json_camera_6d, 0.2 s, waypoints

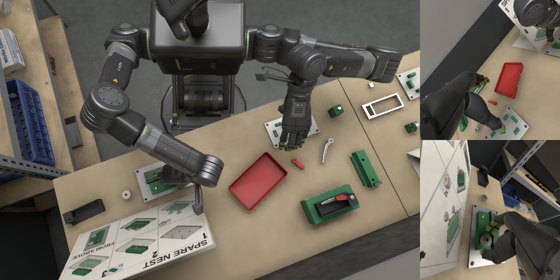R -111 131 944, 0 23 97, -100 -9 2, 41, tips 15 19 125, 24 75 126, 6 75 125, -10 40 66, -21 39 59. L 212 -37 837, 0 23 97, 0 -97 23, 96, tips 15 12 123, 21 -106 124, 4 -106 125, -13 -107 122, -28 -104 102. Base. Camera 1009, 0 -23 -97
{"right": {"position": [-0.111, 0.131, 0.944], "rotation": [-0.090, 0.969, -0.230, -0.996, -0.088, 0.018], "gripper": 0.041, "thumb": [0.015, 0.019, 0.125], "index": [0.024, 0.075, 0.126], "middle": [0.006, 0.075, 0.125], "ring": [-0.010, 0.040, 0.066], "little": [-0.021, 0.039, 0.059]}, "left": {"position": [0.212, -0.037, 0.837], "rotation": [-1.000, 0.004, -0.003, -0.005, -0.972, 0.234], "gripper": 0.096, "thumb": [0.015, 0.012, 0.123], "index": [0.021, -0.106, 0.124], "middle": [0.004, -0.106, 0.125], "ring": [-0.013, -0.107, 0.122], "little": [-0.028, -0.104, 0.102]}, "base": [0.000, 0.000, 0.000]}

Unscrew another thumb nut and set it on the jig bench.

{"right": {"position": [-0.111, 0.134, 0.949], "rotation": [-0.089, 0.969, -0.229, -0.996, -0.087, 0.018], "gripper": 0.041, "thumb": [0.015, 0.018, 0.125], "index": [0.024, 0.075, 0.126], "middle": [0.006, 0.075, 0.125], "ring": [-0.010, 0.040, 0.066], "little": [-0.021, 0.039, 0.059]}, "left": {"position": [0.212, -0.037, 0.837], "rotation": [-1.000, 0.004, -0.003, -0.005, -0.972, 0.233], "gripper": 0.096, "thumb": [0.015, 0.012, 0.123], "index": [0.021, -0.106, 0.124], "middle": [0.004, -0.106, 0.125], "ring": [-0.013, -0.107, 0.122], "little": [-0.028, -0.104, 0.102]}, "base": [0.000, 0.000, 0.000]}
